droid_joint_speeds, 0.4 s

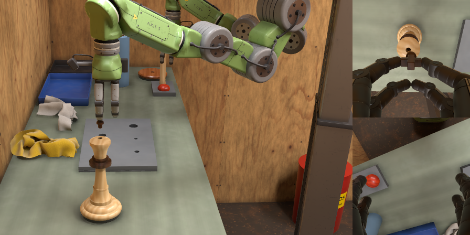R joints 4 -12 95 35 106 163 12, 504 -225 217, 0 0 -100, 0 100 0, 126, tips 18 -74 147, 18 74 147, -18 74 147, -18 -74 147. L joints 45 32 70 14 69 -158 134, 460 576 284, 0 -1 -100, 34 -94 1, 25, tips 18 20 146, 18 -21 146, -18 -8 142, -18 8 142. Torso joints 761. Base. Camera 47 1624 735, 21 -90 -38, -97 -24 4

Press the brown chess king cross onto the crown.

[0.00, 0.00, 0.00, 0.00, 0.00, 0.00, 0.00, 0.00, 0.000, 0.000, 0.000, 0.000, 0.000, 0.000, 0.000, 0.000, 0.000, 0.000, 0.000, 0.000, 0.03, -0.04, -0.09, 0.11, -0.06, 0.07, -0.09, 0.92, 0.000, 0.000, 0.000, 0.000, 0.000, 0.000, 0.000, 0.000, 0.000, 0.000, 0.000, 0.000, 0.000, 0.000, 0.000, 0.000]
